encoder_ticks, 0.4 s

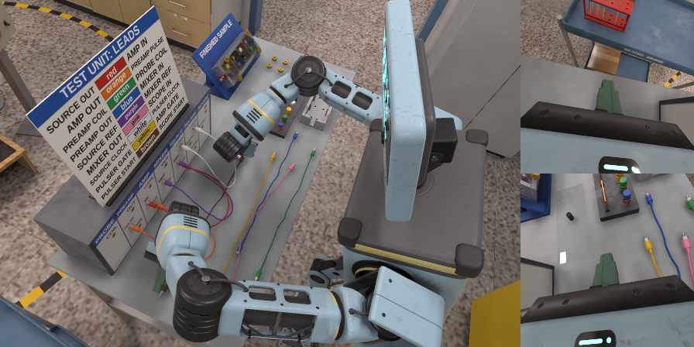R joints 116 14 -124 84 -96 102 -22, 510 -230 938, -1 -72 -69, -100 0 0, 0. L joints 119 26 -128 89 -102 97 -28, 519 325 936, 0 72 -70, 100 0 0, 0. Torso joints 467. Base. Camera 256 506 1895, 14 -55 -82, -92 -38 10
3371,2208,639,3008,956,3210,1799,0,3401,2344,591,3060,888,3152,1726,0,467,0,0,2048

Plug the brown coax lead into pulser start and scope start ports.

3365,2203,637,3001,950,3205,1799,0,3394,2341,589,3056,881,3146,1728,0,467,0,0,2048
